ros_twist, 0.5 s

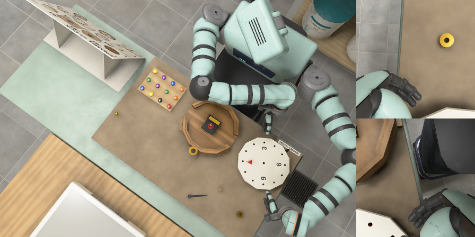R 334 193 65, 73 41 -54, -47 -27 -84, 22, tips 13 22 104, 17 57 106, 3 57 106. L 547 324 64, -52 -66 -54, -34 -43 84, 34, tips 12 -16 105, 18 -63 105, 3 -63 105. Base. Camera 753 43 1289, -21 -13 -97, -57 82 1

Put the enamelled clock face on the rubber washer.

right_twist: {linear: {x: 0.034, y: 0.021, z: -0.042}, angular: {x: 0.00, y: 0.00, z: 0.02}}
right_gripper: {position: 0.016}
right_thumb: {thumb_x: 0.001, thumb_y: 0.008, thumb_z: -0.003}
right_index: {index_x: 0.000, index_y: -0.006, index_z: -0.002}
right_middle: {middle_x: 0.000, middle_y: -0.003, middle_z: -0.002}
left_twist: {linear: {x: -0.041, y: -0.038, z: -0.040}, angular: {x: 0.00, y: 0.01, z: -0.17}}
left_gripper: {position: 0.016}
left_thumb: {thumb_x: 0.002, thumb_y: -0.014, thumb_z: -0.004}
left_index: {index_x: 0.000, index_y: 0.009, index_z: -0.002}
left_middle: {middle_x: 0.000, middle_y: 0.003, middle_z: -0.002}
cmd_vel: {linear: {x: 0.000, y: 0.000}, angular: {z: 0.000}}
